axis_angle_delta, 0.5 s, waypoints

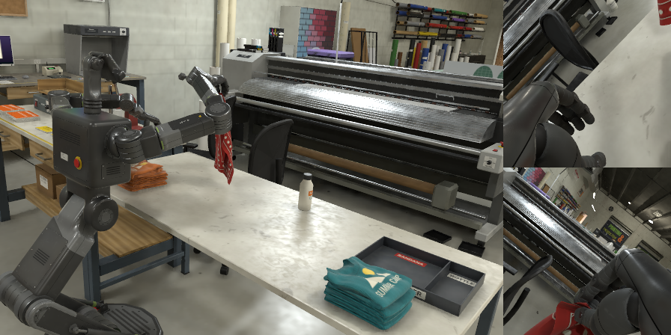R 627 -45 451, 59 12 -80, 78 16 60, 0, tips 13 37 125, 21 51 126, 3 52 126, -13 47 122, -28 49 109. L 527 309 192, 14 -4 -99, -94 31 -15, 36, tips 15 -21 124, 21 -72 126, 4 -73 125, -12 -73 122, -28 -75 109. Base. Camera -858 -1490 778, 73 60 -31, 65 -76 6

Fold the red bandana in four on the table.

right position: 0.1 -0.7 0.1; rotation: -0.34 -0.40 -0.85 0.6; thumb: 0.6 3.2 -1.5; index: -0.2 -1.8 -0.8; middle: 0.2 -0.9 -0.6; ring: 0.0 0.0 0.0; little: 0.0 0.1 0.0
left position: 0.0 0.1 0.0; gripper: 3.7; thumb: 0.0 0.1 0.0; index: 0.0 0.0 0.0; middle: 0.0 0.0 0.0; ring: 0.0 0.0 0.0; little: 0.0 0.0 0.0
base: 0.0 0.0 0.0
